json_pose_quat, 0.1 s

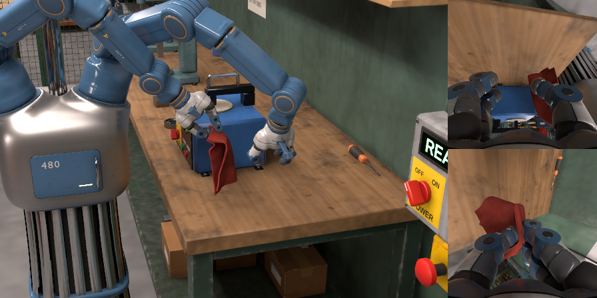R 234 397 1092, 0 71 -70, -1 70 71, 0, tips 0 -15 118, 14 7 119, -16 6 119. L 357 510 1038, -42 -8 -91, 17 -98 1, 44, tips 0 24 116, 15 -43 117, -15 -43 117. Camera 1710 8 1682, -88 25 -40, 27 96 0
{"right": {"position": [0.234, 0.397, 1.092], "rotation": [0.001, -0.003, 0.923, 0.384], "gripper": 0.000, "thumb": [0.000, -0.015, 0.118], "index": [0.014, 0.007, 0.119], "middle": [-0.016, 0.006, 0.119]}, "left": {"position": [0.357, 0.510, 1.038], "rotation": [0.023, 0.973, 0.084, -0.216], "gripper": 0.044, "thumb": [0.000, 0.024, 0.116], "index": [0.015, -0.043, 0.117], "middle": [-0.015, -0.043, 0.117]}}

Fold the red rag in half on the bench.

{"right": {"thumb": [0.000, 0.002, 0.108], "index": [0.015, -0.002, 0.114], "middle": [-0.016, -0.001, 0.114]}, "left": {"gripper": 0.045, "index": [0.015, -0.043, 0.118]}}
